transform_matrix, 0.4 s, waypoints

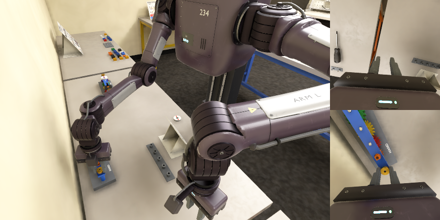R 565 -20 89, 0 0 -100, -86 51 0, 24. L 429 344 211, 0 0 -100, 0 -100 0, 28. Base. Camera 630 475 699, -49 -63 -60, -79 61 0
right matrix: -0.512 -0.859 -0.005 0.565 -0.859 0.512 0.001 -0.020 0.002 0.005 -1.000 0.089; gripper: 0.024
left matrix: 1.000 -0.003 0.003 0.429 -0.003 -1.000 -0.002 0.344 0.003 0.002 -1.000 0.211; gripper: 0.028
base: 0.000 0.000 0.000

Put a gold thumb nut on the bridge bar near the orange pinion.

right matrix: -0.514 -0.858 -0.007 0.565 -0.858 0.514 0.000 -0.020 0.004 0.005 -1.000 0.088; gripper: 0.038
left matrix: 1.000 -0.003 0.003 0.430 -0.003 -1.000 -0.001 0.344 0.003 0.001 -1.000 0.211
